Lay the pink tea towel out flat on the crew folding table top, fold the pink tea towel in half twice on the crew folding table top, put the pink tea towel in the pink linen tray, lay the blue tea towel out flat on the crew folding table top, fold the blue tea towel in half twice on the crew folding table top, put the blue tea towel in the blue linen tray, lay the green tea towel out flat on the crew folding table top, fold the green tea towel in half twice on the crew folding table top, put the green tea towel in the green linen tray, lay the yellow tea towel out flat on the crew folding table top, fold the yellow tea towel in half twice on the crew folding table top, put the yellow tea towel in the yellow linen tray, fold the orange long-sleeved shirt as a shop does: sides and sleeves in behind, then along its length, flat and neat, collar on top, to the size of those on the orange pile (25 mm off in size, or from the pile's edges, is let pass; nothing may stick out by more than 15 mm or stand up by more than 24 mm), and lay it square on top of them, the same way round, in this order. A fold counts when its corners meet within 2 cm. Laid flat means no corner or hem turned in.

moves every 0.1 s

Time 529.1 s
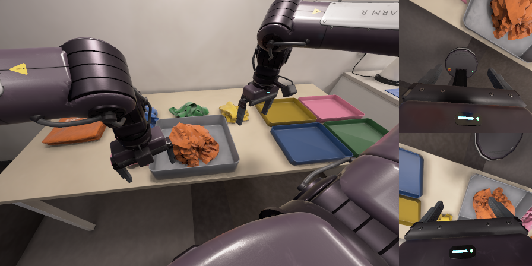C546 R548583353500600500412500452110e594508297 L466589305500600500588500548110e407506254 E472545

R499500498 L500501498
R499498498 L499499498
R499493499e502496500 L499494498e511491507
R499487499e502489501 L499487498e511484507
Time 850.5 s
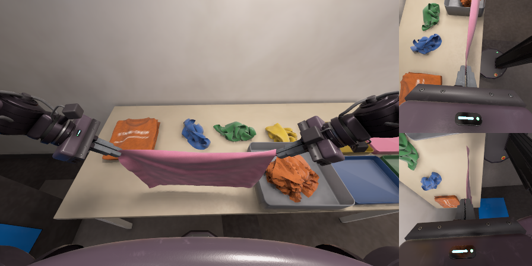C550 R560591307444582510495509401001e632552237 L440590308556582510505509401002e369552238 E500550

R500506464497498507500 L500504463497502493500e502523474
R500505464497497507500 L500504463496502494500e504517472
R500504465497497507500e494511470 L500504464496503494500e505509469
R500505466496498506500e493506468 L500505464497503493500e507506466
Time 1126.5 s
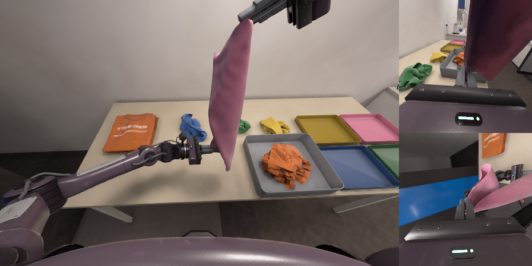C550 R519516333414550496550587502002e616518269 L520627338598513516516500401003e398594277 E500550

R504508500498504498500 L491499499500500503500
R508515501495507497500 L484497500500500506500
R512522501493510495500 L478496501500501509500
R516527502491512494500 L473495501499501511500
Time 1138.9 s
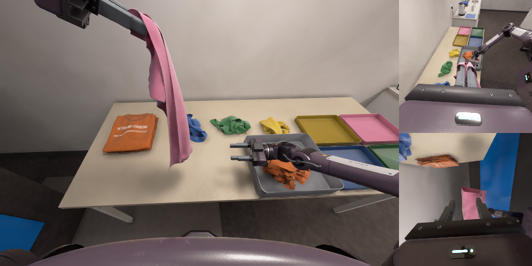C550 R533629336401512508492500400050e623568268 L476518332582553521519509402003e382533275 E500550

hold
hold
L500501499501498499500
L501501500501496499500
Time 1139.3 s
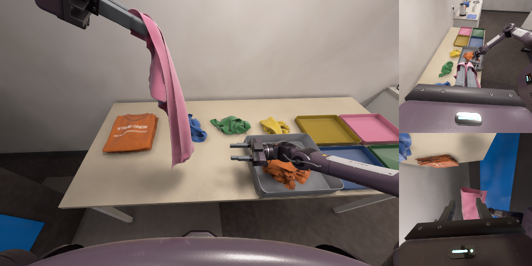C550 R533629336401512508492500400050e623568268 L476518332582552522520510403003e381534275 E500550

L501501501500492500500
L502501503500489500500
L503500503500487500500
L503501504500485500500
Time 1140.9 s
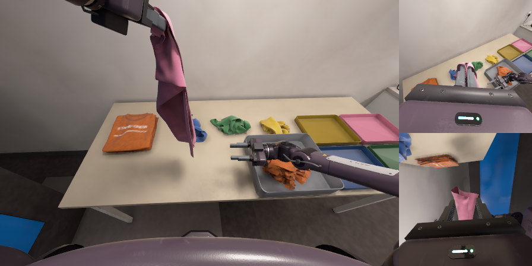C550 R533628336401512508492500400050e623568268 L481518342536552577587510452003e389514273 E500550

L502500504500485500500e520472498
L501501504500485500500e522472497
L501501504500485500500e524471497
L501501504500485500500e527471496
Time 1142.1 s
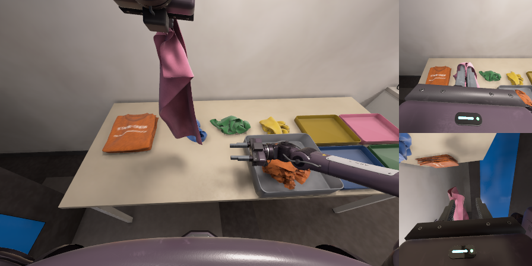C550 R533629336401512508492500400050e622568268 L483518347493552585599510502003e418486266 E500550

hold
hold
hold
hold
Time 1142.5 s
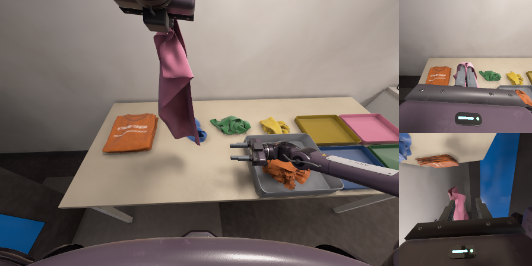C550 R533629336401512508492500400050e622568268 L483518347493552585599510502003e418486266 E500550

hold
L498501498
hold
hold
hold
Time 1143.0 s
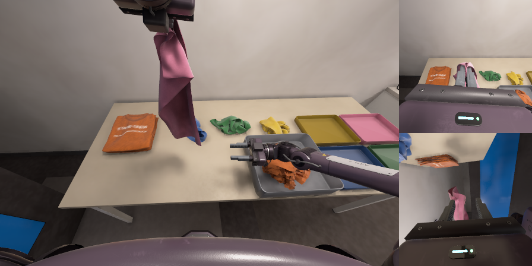C550 R533629336401512508492500400050e623568268 L483518347493552585599510502003e418486266 E500550

hold
hold
hold
hold
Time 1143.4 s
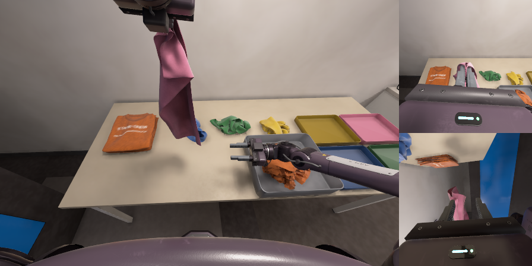C550 R533629336401512508492500400050e622568268 L483518347493552585599510502003e418486266 E500550

hold
hold
hold
hold
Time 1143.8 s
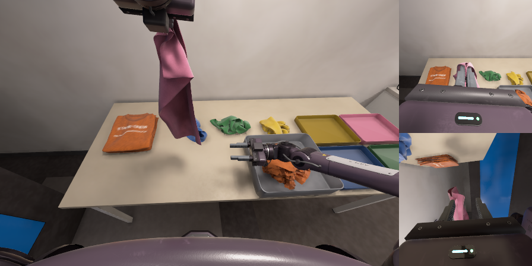C550 R533629336401512508492500400050e622568268 L483518347493552585599510502003e418486266 E500550

hold
hold
hold
hold
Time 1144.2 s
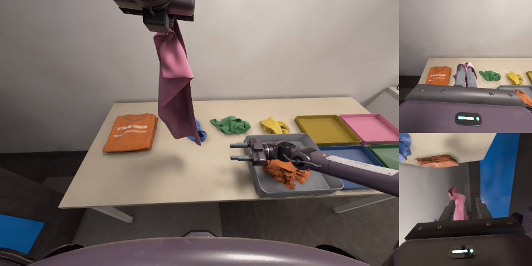C550 R533629336401512508492500400050e622568268 L483518347493552585599510502003e418486266 E500550

hold
hold
R495499499500501501500
R489497499500503502495
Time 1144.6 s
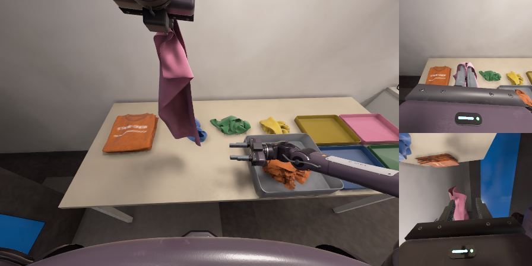C550 R532628336401511509491500400050e622568268 L483518347493552585599510502003e418486266 E500550

R480495498501507505500
R473492498502510507491
R467490498503512508500
R465490498503512509487
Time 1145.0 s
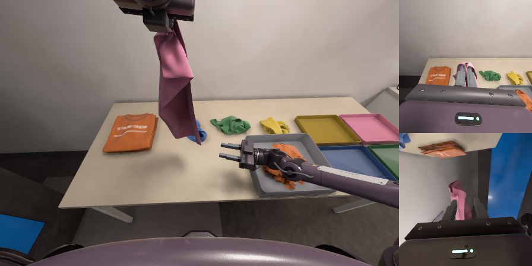C550 R522625336402502522478501402041e622573266 L483518347493552585599510502003e418486266 E500550

R466491497502512509500e492517504
R470492498502511508500e491516505
R479494498501508506500e492513504
R487497498501505504500
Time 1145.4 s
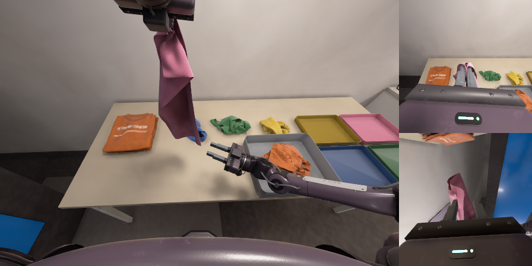C550 R509621335408489537463500407037e619580268 L483518347493552585599510502003e418486266 E500550

hold
R498500499
hold
hold
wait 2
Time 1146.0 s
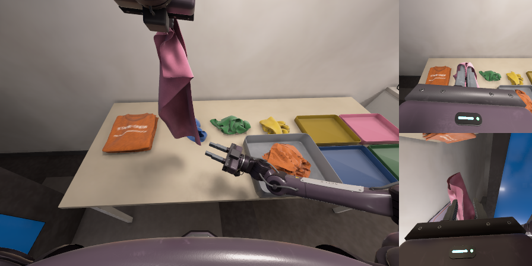C550 R508621335408488538462500408037e618581268 L483518347493552585599510502003e418486266 E500550

hold
R498501499
hold
hold
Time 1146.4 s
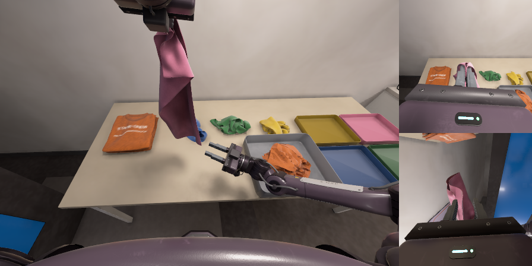C550 R508621335408488538462500408037e618581268 L483518347493552585599510502003e418486266 E500550

hold
R499501499501500502500
R498501499502500504503
R496501500503500508500
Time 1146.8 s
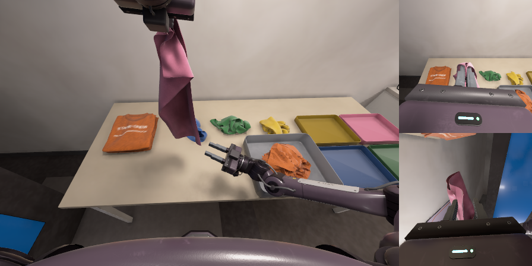C550 R508621335409483538462500408037e617583268 L483518347493552585599510502003e418486266 E500550

R495501502505500511500
R494502502506500514500
R494502502506500515493
R494502502506500515500
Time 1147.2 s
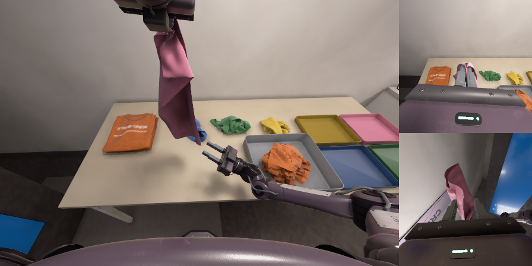C550 R506621337414462535462500407040e608595269 L483518347493552585599510502003e418486266 E500550

R495502502506500515500
R495503502506501515500
R495502502506501514500
R493499502504500510500
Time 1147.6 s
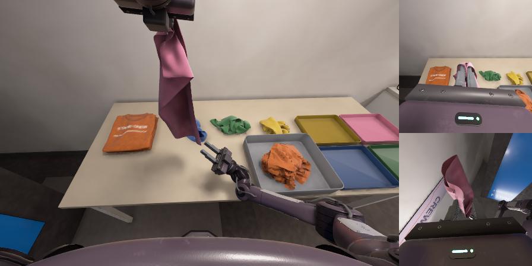C550 R504622338425442531462500408033e592610266 L483518347493552585599510502003e418486266 E500550

R492496503503500506497
R492494504
R491493503
R491492503
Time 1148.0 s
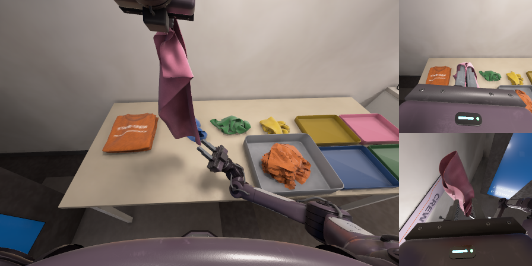C550 R500619340427439530462500408030e587612267 L483518347493552585599510502003e418486266 E500550

R491492502
R493495501
R496498500500500500503
R498499500
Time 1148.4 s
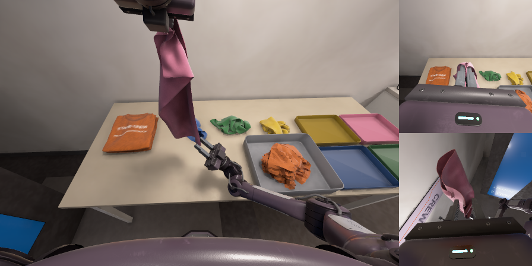C550 R498616341427438530462500408030e587611269 L483518347493552585599510502003e418486266 E500550

hold
hold
R500501499500500500496
hold
hold
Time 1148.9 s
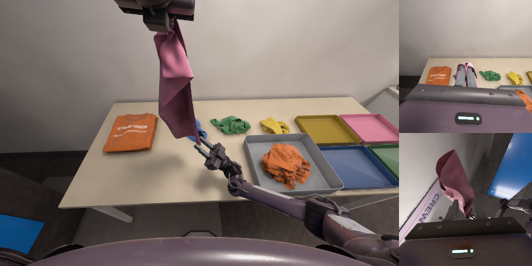C550 R498616341427438530462500408033e587611269 L483518347493552585599510502003e418486266 E500550

R500501499500500500505
hold
hold
R501501499
hold
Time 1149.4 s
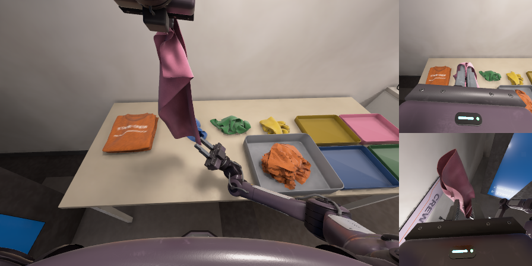C550 R498617341427439530462500408028e587611269 L483518347493552585599510502003e418486266 E500550

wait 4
R499500499500500500472
hold
hold
R500501499
hold
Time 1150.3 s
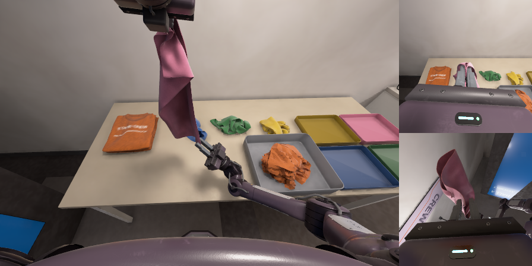C550 R498617341427439530462500408010e587611269 L483518347493552585599510502003e418486266 E500550

hold
hold
hold
hold
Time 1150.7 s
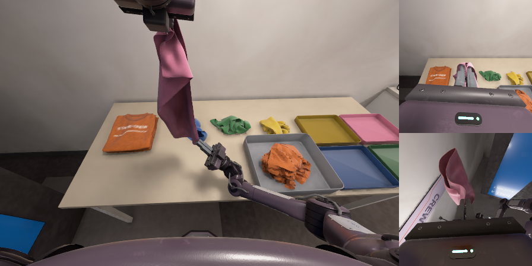C550 R498617341427439530462500408002e587611269 L483518347493552585599510502003e418486266 E500550

hold
hold
hold
hold
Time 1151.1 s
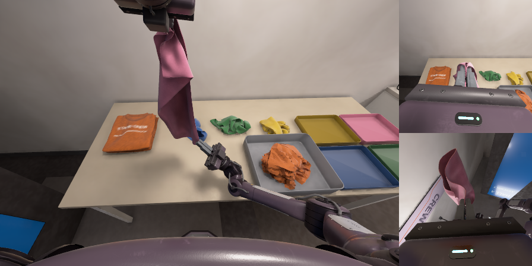C550 R498617341427439530462500408002e587611269 L483518347493552585599510502003e418486266 E500550

hold
hold
R502500499500500499500 L498503498500502499500e494500497
R505499499500501497500 L495507497500505499500e485503495
